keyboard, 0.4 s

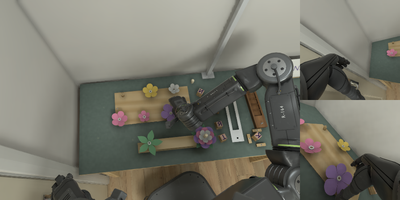R 99 918 319, 0 100 0, -28 0 96, 55, tips 13 -7 104, 13 85 105, 5 37 62, -8 33 55, -18 33 50. L -169 591 -5, 0 100 0, 77 0 -63, 81, tips 13 10 103, 18 -89 104, 3 -90 105, -11 -90 102, -24 -88 86. Base. Camera 979, 0 93 37, 100 0 0

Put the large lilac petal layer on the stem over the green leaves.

R> d4 f9 w1 x1
